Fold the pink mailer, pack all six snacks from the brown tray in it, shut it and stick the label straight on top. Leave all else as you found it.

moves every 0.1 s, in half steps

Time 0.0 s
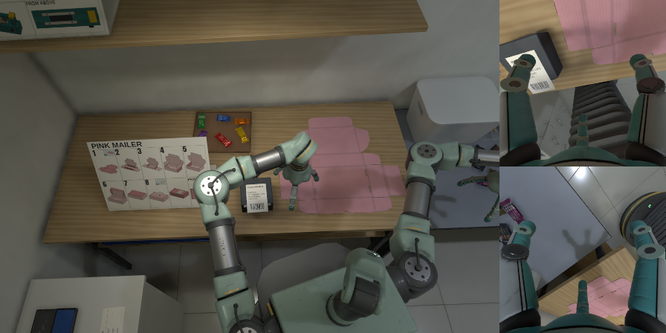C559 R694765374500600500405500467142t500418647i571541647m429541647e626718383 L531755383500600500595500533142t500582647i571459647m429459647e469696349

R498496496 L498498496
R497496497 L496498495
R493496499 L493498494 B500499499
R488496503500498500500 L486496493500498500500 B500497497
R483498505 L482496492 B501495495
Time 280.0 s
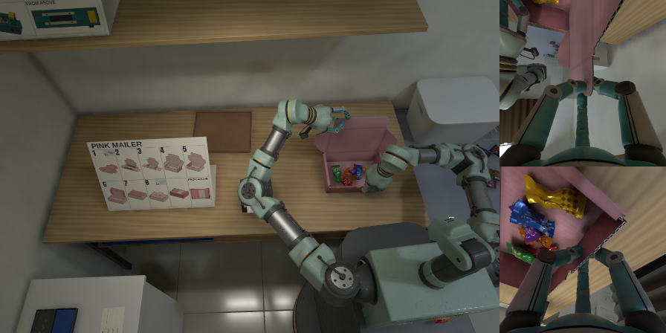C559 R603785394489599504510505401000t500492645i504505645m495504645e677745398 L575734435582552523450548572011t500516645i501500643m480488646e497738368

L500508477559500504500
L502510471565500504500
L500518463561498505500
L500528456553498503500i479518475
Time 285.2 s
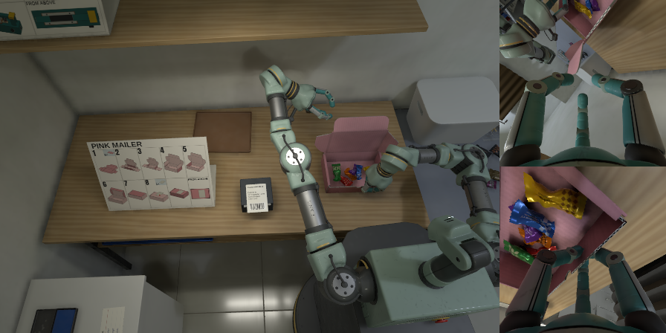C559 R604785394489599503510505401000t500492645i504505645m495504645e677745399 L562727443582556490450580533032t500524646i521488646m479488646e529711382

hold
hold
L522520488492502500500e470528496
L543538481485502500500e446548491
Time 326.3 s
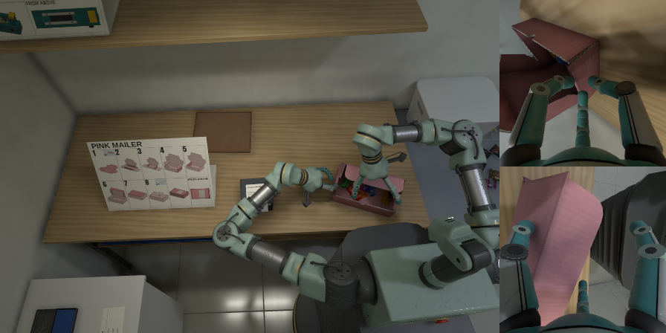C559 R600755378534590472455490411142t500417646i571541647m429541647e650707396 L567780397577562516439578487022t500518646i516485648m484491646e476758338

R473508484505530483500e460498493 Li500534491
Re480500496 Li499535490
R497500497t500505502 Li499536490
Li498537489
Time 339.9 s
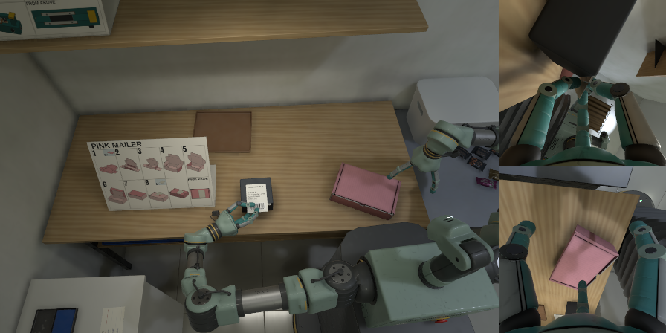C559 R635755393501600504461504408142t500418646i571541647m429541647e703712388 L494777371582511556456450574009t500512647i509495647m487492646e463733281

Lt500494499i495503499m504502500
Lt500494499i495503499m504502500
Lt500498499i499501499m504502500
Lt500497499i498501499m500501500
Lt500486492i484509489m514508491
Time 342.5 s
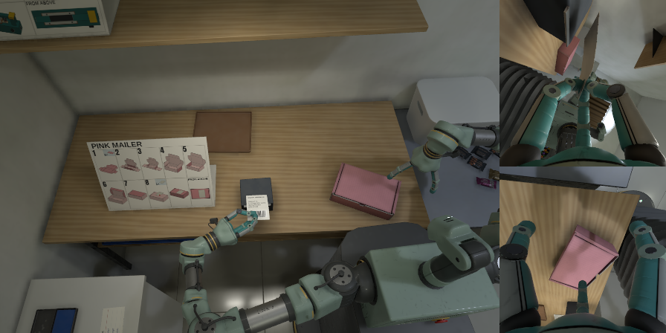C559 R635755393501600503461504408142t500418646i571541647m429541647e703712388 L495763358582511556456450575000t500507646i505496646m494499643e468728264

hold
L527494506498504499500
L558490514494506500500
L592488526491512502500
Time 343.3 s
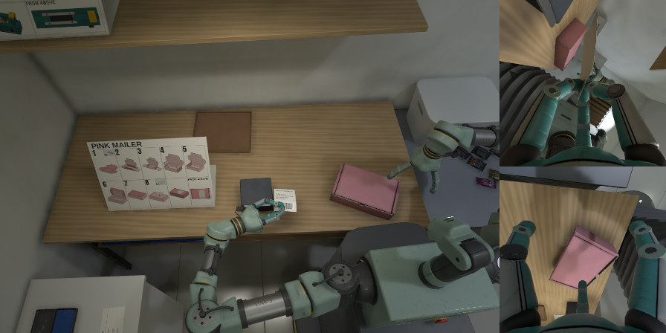C559 R635755393501600503461504408142t500418646i571541647m429541647e703712388 L521761366588516545465457583000t500507646i505496646m494499643e466728271

L631490537487516503500t500474482i468519470m527513477
L631490537487516503500t500472479i466521465m529515473
L632490539487516503500
L632488539487514501500
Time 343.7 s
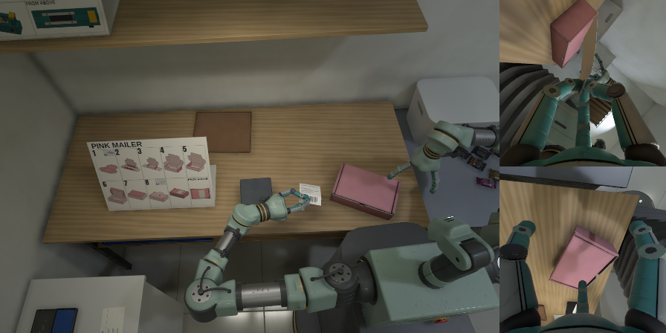C559 R635755393501600504461504408142t500418646i571541647m429541647e703712388 L543760373592520534474464590000t500506646i505496646m495499643e463732286

L632486541487514501500
L632486539485514500500
L634486540485516500500t500474481i468519469m527513476e517524654
L634486540485516500500t500478485i473517476m522511482e528512660
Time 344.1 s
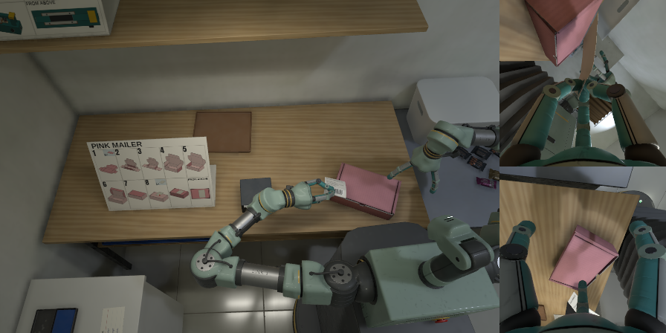C559 R635755393501600504461504408142t500418646i571541647m429541647e703712388 L565758380594522524482471594000t500506646i505496646m494499643e463739308

L634488540487516503500t500476483i470519472m525512479e543496666
L636490540487516503500t500473480i467520467m528514475e555490665
L632494539487514503500t500472479i466521465m529515473e568488658
L610506531489512501500
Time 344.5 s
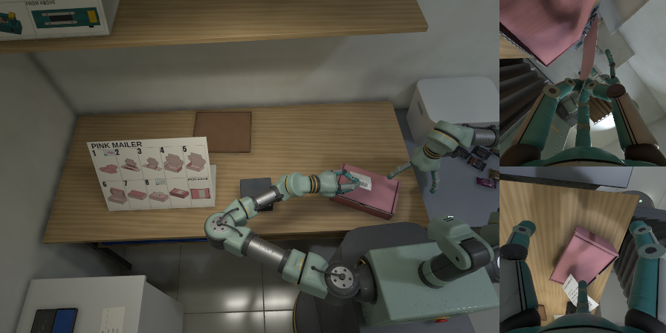C559 R635755393501600504461504408142t500418646i571541647m429541647e703712388 L587757386596525513492479597000t500506646i505496646m494499643e471738336

L579518522491508502500
L544518512496504501500
Lt500477484i471518473m524512480
Lt500480487i475516478m521510484
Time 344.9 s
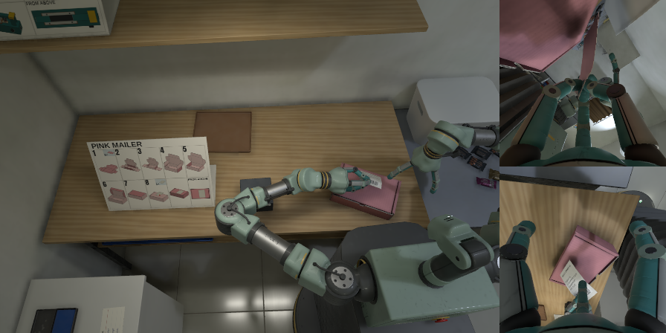C559 R635755393501600504461504408142t500418646i571541647m429541647e703712388 L595760389596525510495481598000t500506646i505496646m494499643e478738347

hold
hold
hold
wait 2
L499498496
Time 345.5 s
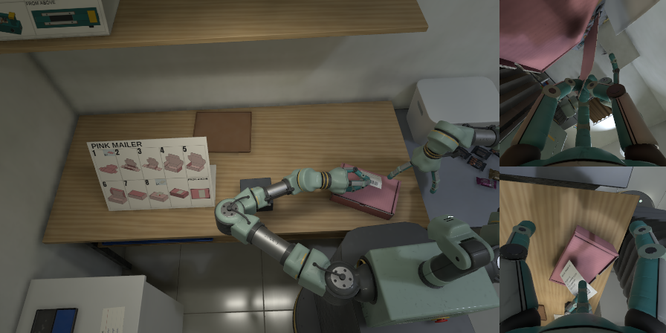C559 R635755393501600504461504408142t500418646i571541647m429541647e703712388 L595760389596525510495481598000t500506646i505496646m494499643e478738347

hold
hold
hold
R481504509500498500500t500505500i496498500m504498500 L506506500501498502500
R461508522t500513500i489494500m511494500 L510512503503496503500
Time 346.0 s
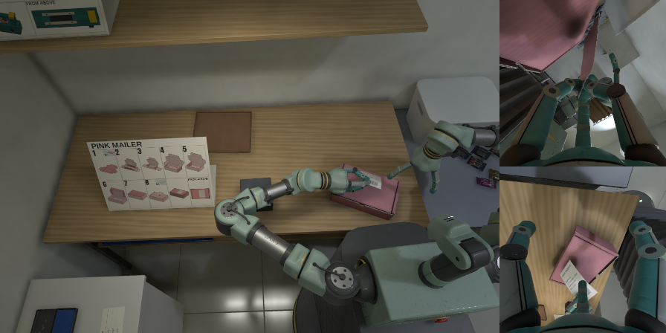C559 R635755394501600504461504408142t500419646i570540647m430540647e702712388 L595760389596526510494481598000t500506646i505496646m494499643e478738347

R442512529t500512500i490494500 L511516505499496504500
R436514530t500510500i491494500m510495500 L505514504495496505500
R434516529t500506500i491494500m510495500 L501518496483498508500
R434516529t500505500i490495500m510494500 L497522489471500513500
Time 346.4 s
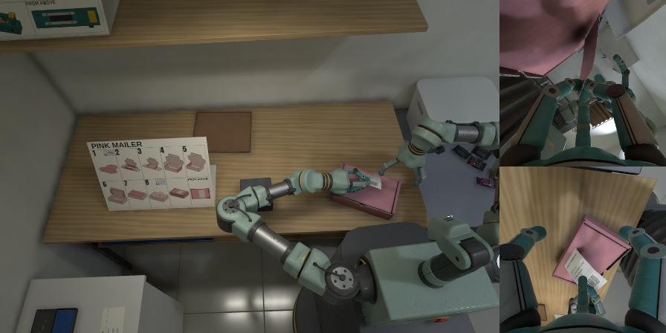C559 R625758399502600503462503408116t500434647i557532647m443533647e692712393 L596763389595528512493484598000t500506646i505496646m494499643e479737349

R436518528t500505500i490495500m510494500 L497524487460500516500
R437524526t500506500i490495500m510494500 L499524489455500520500
R439528524t500507500i490494500m510494500 L500522494453500520500
R442534523t500508500i490494500m510494500 L501520498457500519500
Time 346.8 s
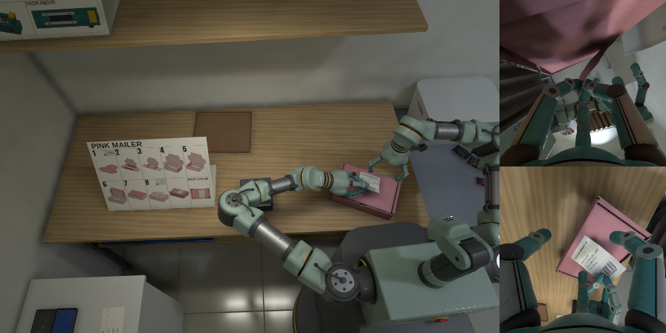C559 R614762404502600503462503408092t500441647i544526647m456526647e682714396 L595768388592539503493507600000t500506646i505496646m494499643e481730352

R454540516t500509500i490494500m510494500 L502514501469500514500
R469546508t500509500i490494500m510494500 L502508499
R485534500t500509500i489494500m511494500
Rt500511500i489494500m511494500
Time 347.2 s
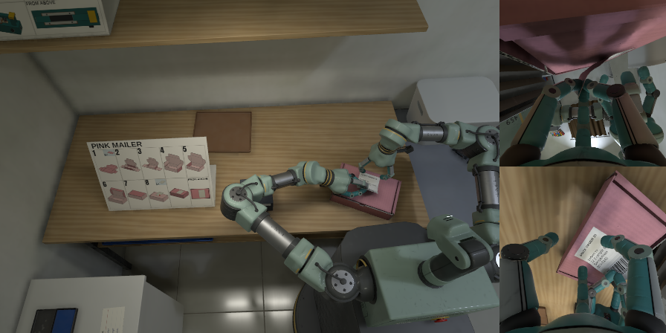C559 R607769406502600503462504408066t500452647i532519647m468519647e676719398 L595771388589545497493521598000t500506646i505496646m494499643e483727355

R501504496t500512500i490494500m510494500
Rt500512500i495497500m505497500
Rt500512500i496497500m504498500
Rt500504500i497498499m503499499
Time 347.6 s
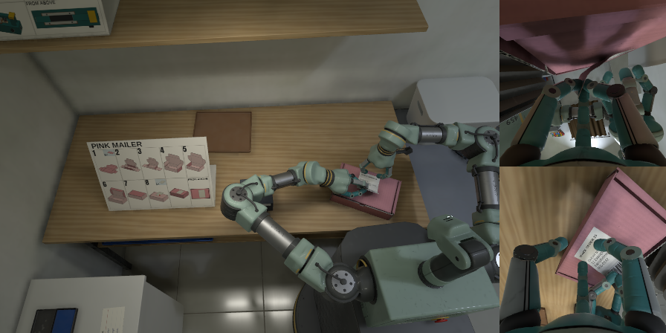C559 R607770406501600503462504408043t500467647i524514647m476514647e676720398 L595771388589545497493520598000t500506646i505496646m494499643e483727355

Rt500508497i487492494m514492494
Rt500502500i499500500m501499500
R501500498500498500500t500504499i496498499m504498499
R502514501t500512496i488493494m511493494
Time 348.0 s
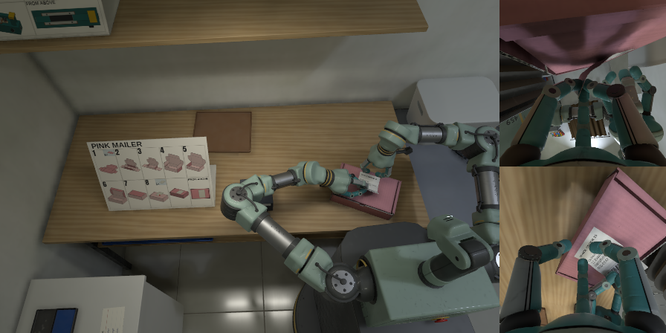C559 R607770406501600503462504408030t500472646i518510645m482510645e676720398 L595771388589545497493520598000t500506646i505496646m494499643e483727355

R501526502t500502500i504502501m496502501
R502530501t500499502
R502528499499500502500t500495503
R503522497
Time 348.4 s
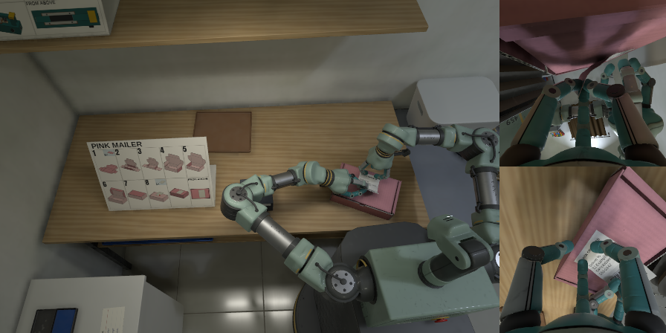C559 R607775406501600503463503407032t500475646i520512646m480511646e676723399 L595771388589545497493520598000t500506646i505496646m494499643e483727355

R502518499
R502514499500500500500
R502512499
Rm499501501
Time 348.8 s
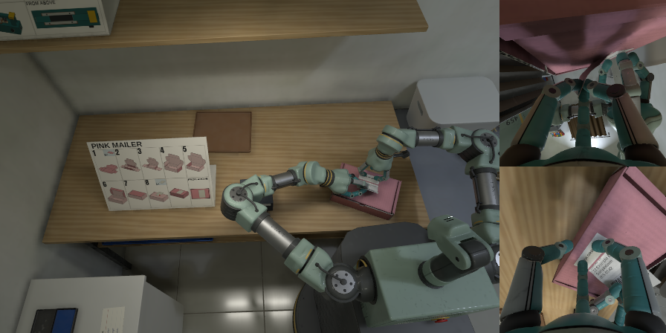C559 R607777406501600503463503407034t500475647i521512646m479512646e676724399 L595771388589545498492520598000t500507646i505496646m494499643e483727355

Ri501501501 L501498498t500477485i472518475m523511482
Ri501501502 Lt500475482i469519471m526513478
Lt500472479i466521466m529514474
Rm498501502 Li466521465m529515473
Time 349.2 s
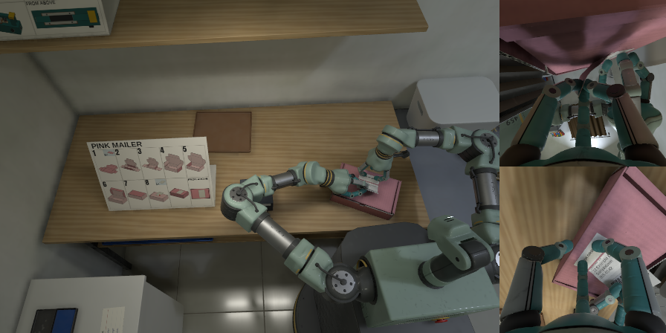C559 R607777406501600503463503407034t500475647i521512646m479512646e676724399 L595771388589545498493520598000t500506646i505496646m494499643e483727355

Rm498502502
Ri502502502
Lt500474481i469519469m527513476
Ri502502502 Lt500488493i484510489m513507491
L501496498t500501500i500500501m500500501
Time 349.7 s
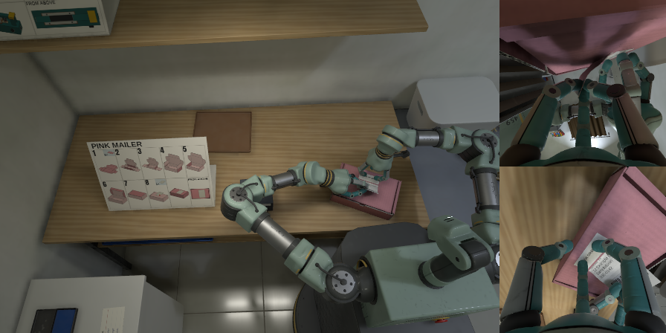C559 R607776406501600503463503407034t500475647i521512646m479512646e676724399 L595771388589545497493520598000t500507646i505496646m494499643e483727355

Rm497502502 Lt500502500i501499500m499499500
Ri503502503 L502494499t500502500i502499500m498498500
L498494499t500502499i503498499m497498499
Rm497503502 L490492499t500509500i510494499m491494501
